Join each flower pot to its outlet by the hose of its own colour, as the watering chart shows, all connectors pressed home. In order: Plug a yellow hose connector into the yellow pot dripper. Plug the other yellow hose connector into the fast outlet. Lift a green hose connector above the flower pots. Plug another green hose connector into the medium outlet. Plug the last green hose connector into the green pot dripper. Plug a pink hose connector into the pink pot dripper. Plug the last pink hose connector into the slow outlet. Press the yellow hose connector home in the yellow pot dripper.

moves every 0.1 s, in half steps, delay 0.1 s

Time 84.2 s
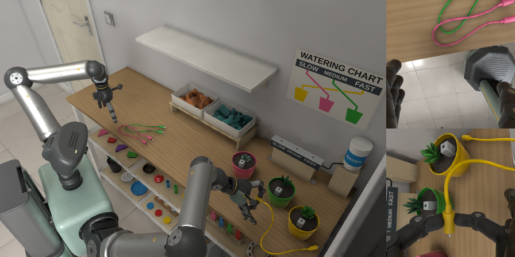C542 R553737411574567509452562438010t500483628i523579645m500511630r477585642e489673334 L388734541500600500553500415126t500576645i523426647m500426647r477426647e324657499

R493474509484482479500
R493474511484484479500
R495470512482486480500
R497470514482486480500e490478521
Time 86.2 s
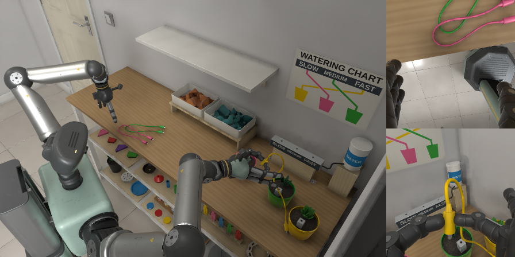C542 R558702427594513530530504405009t500484628i523578645m500511630r477585642e489673333 L388734541500600500553500415126t500576645i523426647m500426647r477426647e324657499

R502486504495496492500t500507496m500488494
R500492502496496496500t500504498i500499500m500493497
hold
hold
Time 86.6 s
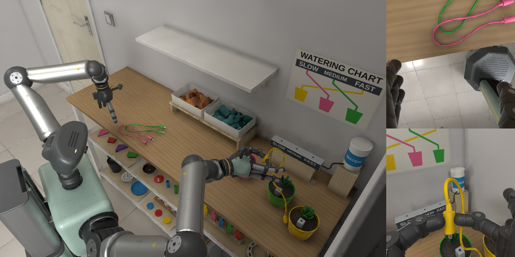C542 R559700428594511532532500405009t500484628i523577645m500511631r477585642e489674332 L387734541500600500553500415126t500576645i523426647m500426647r477426647e324657499

Ri500501500m500492496
hold
hold
hold
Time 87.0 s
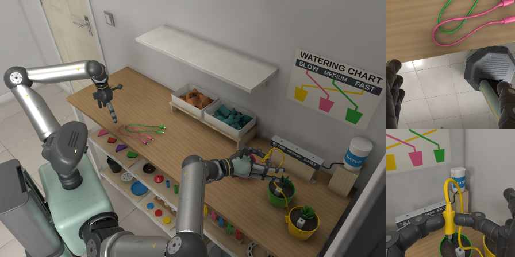C542 R559700428594511532532500405009t500484629i523578645m500511631r477585642e489674331 L388734541500600500553500415126t500576645i523426647m500426647r477426647e324656499

hold
hold
R492496495t500505497m500491495e505512494
R483496492500496498500
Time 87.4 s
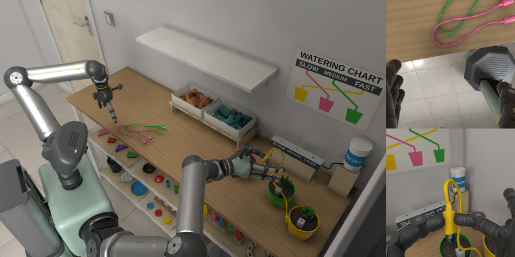C542 R559700428594511532532500405009t500484629i523578645m500511631r477585642e489674331 L388734541500600500553500415126t500576645i523426647m500426647r477426647e324656499

R473494488502492498500e505528468
R463488485502490498500
R457488486500486498500
R450486494500482498500
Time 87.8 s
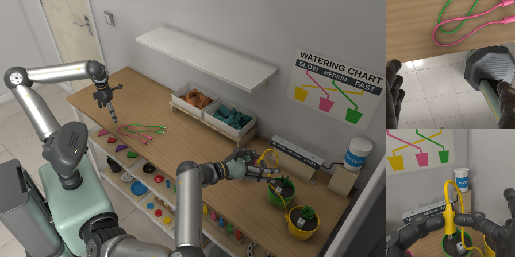C542 R551698426591510540540500408009t500484629i523578645m500511631r477585642e489680323 L388734541500600500553500415126t500576645i523426647m500426647r477426647e324657499

R448490503502482498500
R449496514502480498500
R450498520500480498500
R452498522500482498500
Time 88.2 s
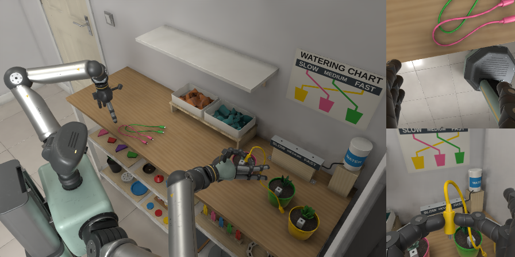C542 R540697429585508552552500415009t500484629i523578645m500511631r477586642e487685316 L388734541500600500553500415126t500576645i523426647m500426647r477426647e324657499

R451498528502484498500
R455498530502484500500
R461498529500486500500
R468498525500488500500e499490506
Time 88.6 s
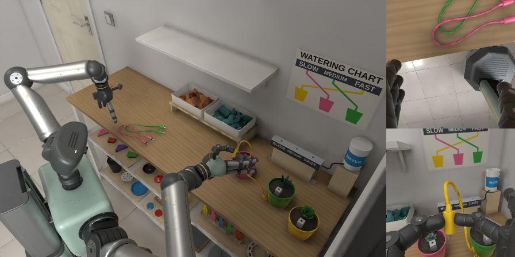C542 R531697435579507561562500421009t500484628i523578645m500511631r477586642e487685317 L388734541500600500553500415126t500576645i523426647m500426647r477426647e324657499

R476498518500492500500
R485498509500494500500
R494498503
R498498500
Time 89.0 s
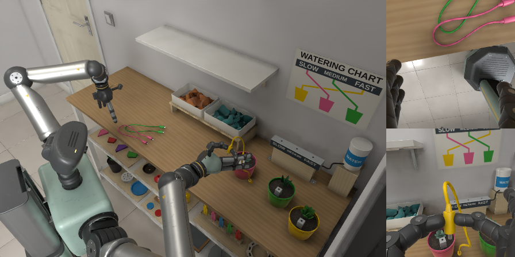C542 R527697438576507565565500424009t500484628i523578645m500511631r477586642e487684317 L387734541500600500553500415126t500576645i523426647m500426647r477426647e324657499

hold
hold
hold
hold
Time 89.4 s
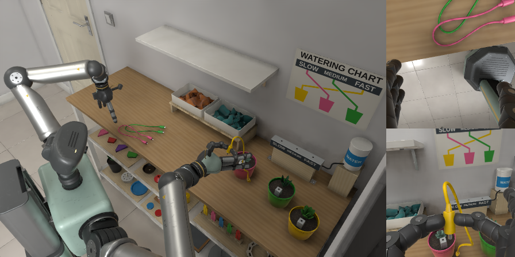C542 R527697439576507565565500424009t500484628i523578645m500511631r477586642e487683317 L388734541500600500553500415126t500576645i523426647m500426647r477426647e324657499

hold
hold
R498498496
R497498492500498498500
R497496486500494498500
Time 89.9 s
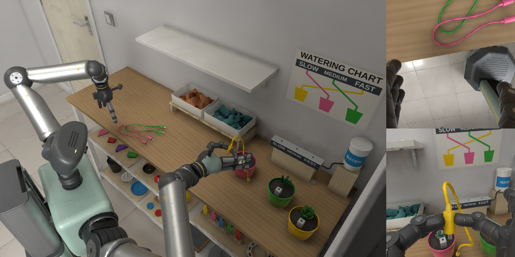C542 R527697438575507566566500425009t500484628i523578645m500511631r477586642e487685316 L387734542500600500553500415126t500576645i523426647m500426647r477426647e324657499

R496496478500490500500
R493496469500486502500
R487494465500480502500
R483494462500476500500
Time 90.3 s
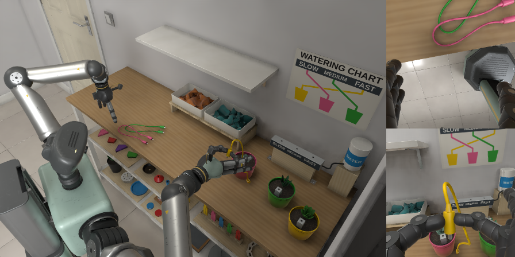C542 R526696433568508573573500432009t500484628i523578645m500511631r477586642e485697305 L388734541500600500553500415126t500576645i523426647m500426647r477426647e324657499

R483494464498476500500m500490494
R483494468498474500500t500507497m500488493
R480494476498474500500t500506497i500499500m500489493
R477498482498474502500m500490494
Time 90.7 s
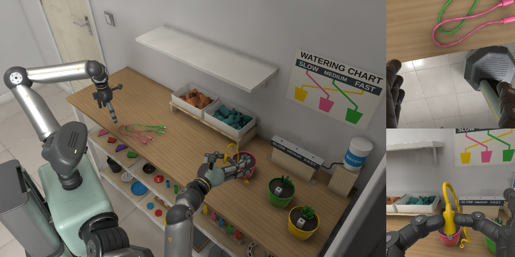C542 R522695426553509584584499446009t500484628i523578645m500511630r477586642e479713294 L388734541500600500553500415126t500576645i523426647m500426647r477426647e324657499

R473498488498474502500t500505498m500491495
R470498495498476502500
R466498501496476502500i500501500
R465500507496476500500
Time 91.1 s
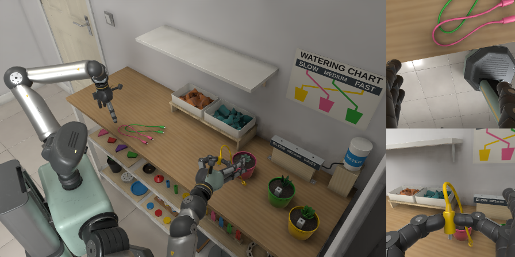C542 R515696425537512592593500463009t500484629i523577645m500511630r477586642e476719291 L388734541500600500553500415126t500576645i523426647m500426647r477426647e324656499

R467500511498478500500
R471500510498482502500
R479500508498488502500
R488500505500492500500
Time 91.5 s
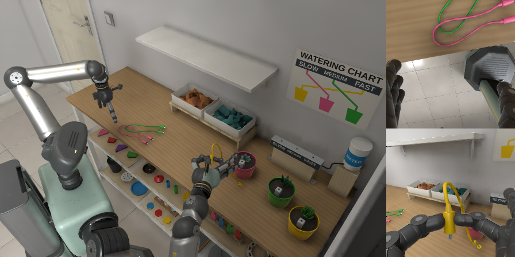C542 R509696428524514596597500475009t500484629i523578645m500511630r477586642e477719292 L388734541500600500553500415126t500576645i523426647m500426647r477426647e324656499

R492500501500496500500
hold
R498498500
hold
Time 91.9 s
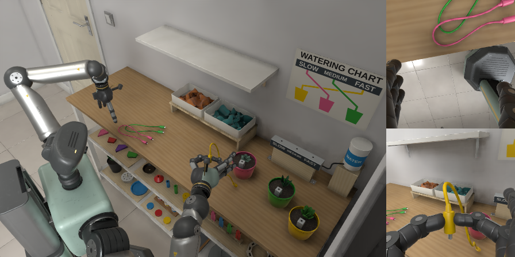C542 R508696428523514596597500477009t500484629i523578645m500511630r477586642e477719292 L388734541500600500553500415126t500576645i523426647m500426647r477426647e324656499

hold
hold
hold
hold
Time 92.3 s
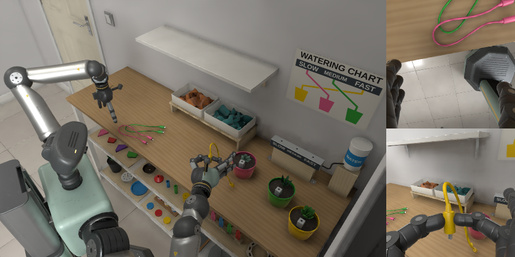C542 R508696428523514596597500477009t500484629i523578645m500511630r477586642e477719292 L388734541500600500553500415126t500576645i523426647m500426647r477426647e324656499

hold
hold
hold
hold
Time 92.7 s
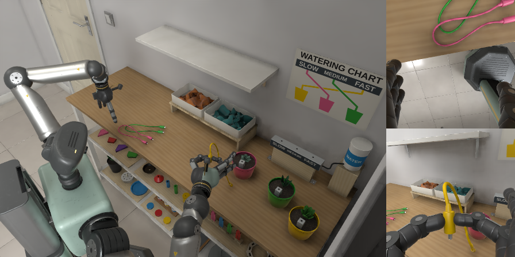C542 R508696428523514596597500477009t500484629i523578645m500511630r477586642e477719292 L388734541500600500553500415126t500576645i523426647m500426647r477426647e324656499

hold
hold
hold
hold
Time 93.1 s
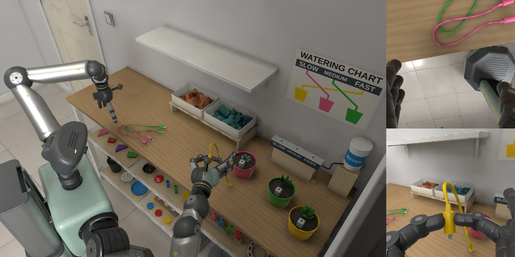C542 R508696428523514596597500477009t500484629i523578645m500511630r477586642e477719292 L388734541500600500553500415126t500576645i523426647m500426647r477426647e324656499

hold
hold
hold
hold
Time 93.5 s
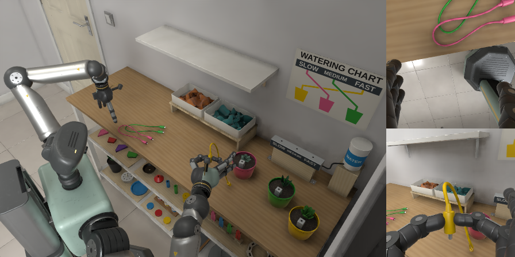C542 R508696428523514596597500477009t500484629i523578645m500511630r477586642e477719292 L388734541500600500553500415126t500576645i523426647m500426647r477426647e324656499

hold
hold
hold
hold
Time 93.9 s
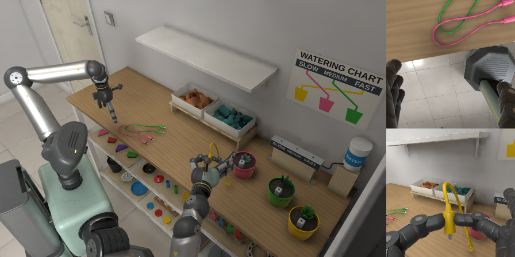C542 R508696428523514596597500477009t500484629i523578645m500511630r477586642e477719292 L388734541500600500553500415126t500576645i523426647m500426647r477426647e324656499

R505498492500504500500
R511500485500508500500
R522500478500514500500
R531500471500518500500
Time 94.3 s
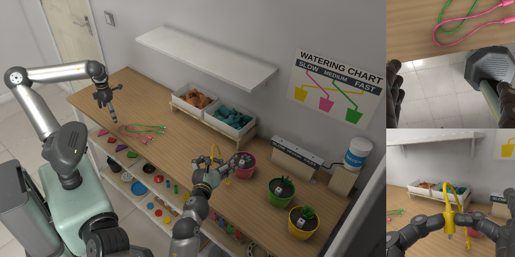C542 R511696425528514595596500471009t500484629i523578645m500511630r477586642e476720291 L388734541500600500553500415126t500576645i523426647m500426647r477426647e324656499

R540500461500522500500
R546500456500526500500
R548502454500528500500
R548504456500528500500m500490494
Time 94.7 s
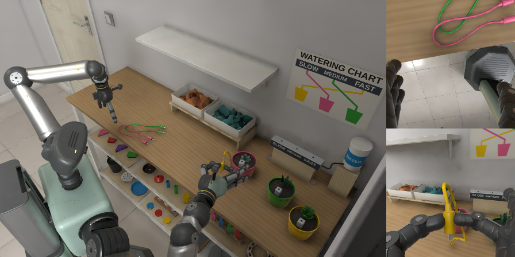C542 R520697417543514589590500457009t500484629i523578645m500511630r477586642e474723289 L388734541500600500553500415126t500576645i523426647m500426647r477426647e324656499

R548506458500528500500m500491495
R548506460498528500500m500490494
R547506462498530500500m500491495
R547506464500530500500m500490494
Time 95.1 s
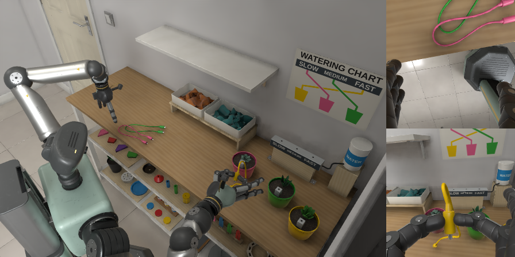C542 R533699407563515577578500437009t500484629i523578645m500511630r477586642e473725289 L388734541500600500553500415126t500576645i523426647m500426647r477426647e324656499

R545508468500528500500
R547512470500528498500m500491495
R548516474500528498500
R550522480500528500500m500490494
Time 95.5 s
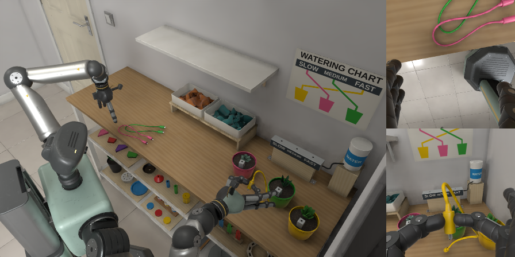C542 R543701401575514564565500424009t500484629i523578645m500511630r477586642e473724289 L388734541500600500553500415126t500576645i523426647m500426647r477426647e324656499

R552524482500530500500m500491495
R554526485500530500500m500490494
R553528487500528500500
R551530488500528500500t500507497m500488493
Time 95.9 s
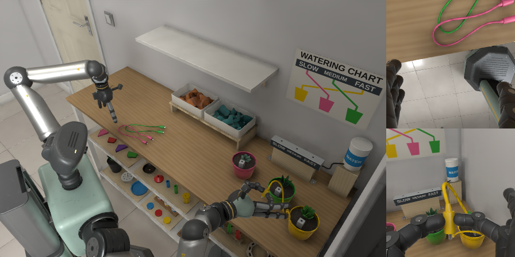C542 R556708396588514544545500411009t500484629i523578645m500511630r477586642e478719293 L388734541500600500553500415126t500576645i523426647m500426647r477426647e324656499

R551532486500528498500t500506497i500499500m500489494
R551532488500528498500t500507497m500488493e526468528
R553536491500522500500t500505498m500491495
R555534495500516498500t500506497m500490494
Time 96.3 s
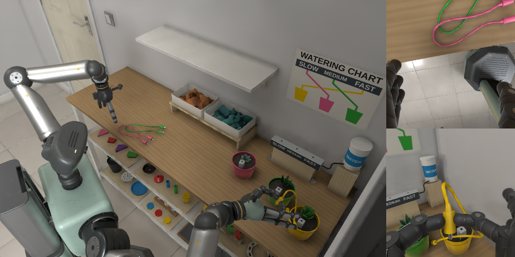C542 R569715393595514527527500404009t500484629i523577645m500511630r477586642e483713298 L388734541500600500553500415126t500576645i523426647m500426647r477426647e324656499

R552540497500514498500i500501500
R550540498500514498500
R550538500500514498500t500505498m500491495
R550538504500512500500e525482534
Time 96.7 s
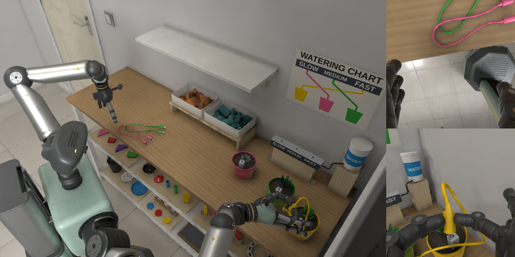C542 R581724392598513516517499401009t500484629i523578645m500511630r477586642e488712303 L388734541500600500553500415126t500576645i523426647m500426647r477426647e323656499

R547540508500512500500
R545540510500512498500
R541540510500510498500
R533534509502508498500
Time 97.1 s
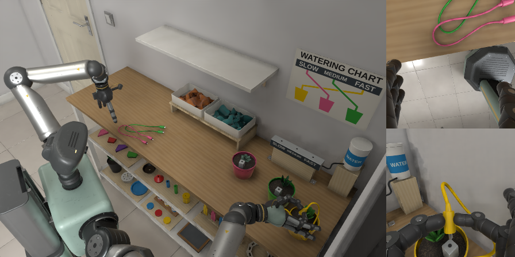C542 R591733394599513508508499400009t500484629i523578645m500511630r477586642e494709312 L388734541500600500553500415126t500576645i523426647m500426647r477426647e324657499

R524522506502506498500
R514512503500504500500
R504506500
hold
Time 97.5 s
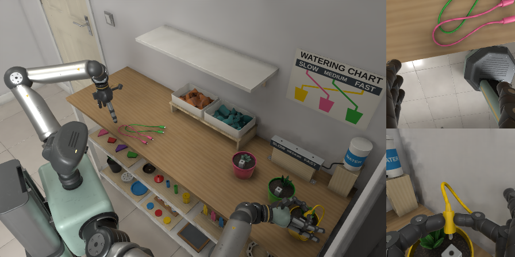C542 R595737395599512505505500400009t500484629i523578645m500511630r477586642e497709315 L388734541500600500553500415126t500576645i523426647m500426647r477426647e324657499

hold
hold
R498500500
R498504498
